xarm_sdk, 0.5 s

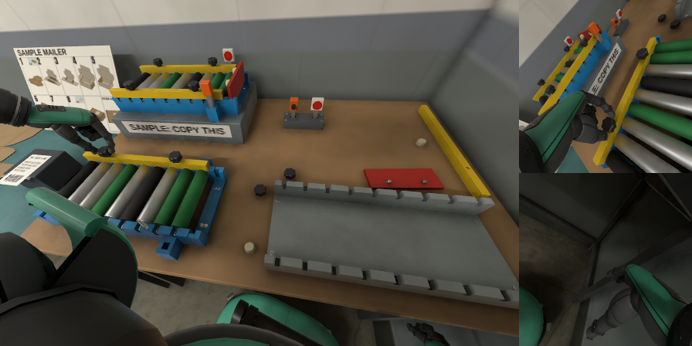R 224 -289 603, 0 0 -100, 100 0 0, 96, tips 15 -12 123, 21 106 124, 4 106 125, -13 107 122, -28 104 102. L 297 563 945, 0 0 -100, -93 36 0, 6, tips -2 -32 125, 31 -61 125, 6 -45 69, -10 -41 62, -22 -41 55. Base. Head 24 42. Camera 148 34 1249, 56 30 -77, 40 -91 -7
right.set_servo_cartesian([224.4, -289.0, 602.7, -180.0, 0.0, 90.0])
right.set_gripper_position(850)
right.move_thumb(15.0, -12.0, 123.1)
right.move_index(21.1, 105.7, 124.2)
right.move_middle(4.0, 106.2, 125.3)
right.move_ring(-12.5, 106.7, 121.6)
right.move_little(-28.1, 104.4, 102.2)
left.set_servo_cartesian([296.6, 562.9, 945.4, 179.9, 0.1, -110.8])
left.set_gripper_position(52)
left.move_thumb(-1.8, -32.2, 124.7)
left.move_index(31.1, -61.4, 125.3)
left.move_middle(6.2, -44.8, 69.0)
left.move_ring(-9.8, -40.9, 62.1)
left.move_little(-21.7, -40.8, 55.2)
base.move(0.0, 0.0, 0.0)
head.move(24.0, 41.9)

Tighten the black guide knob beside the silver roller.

right.set_servo_cartesian([224.5, -289.0, 602.7, -180.0, 0.0, 90.0])
right.move_thumb(14.9, -11.9, 123.1)
right.move_index(21.1, 105.6, 124.3)
right.move_middle(3.9, 106.2, 125.3)
right.move_ring(-12.6, 106.7, 121.6)
left.set_servo_cartesian([296.9, 562.9, 945.1, 180.0, 0.0, -110.9])
left.set_gripper_position(165)
left.move_thumb(16.9, -24.7, 124.3)
left.move_index(14.6, -70.1, 124.8)
left.move_middle(6.1, -45.2, 68.4)
left.move_ring(-9.9, -40.9, 61.9)
left.move_little(-21.3, -40.8, 54.6)
base.move(0.1, 0.0, 0.0)
head.move(23.9, 41.9)
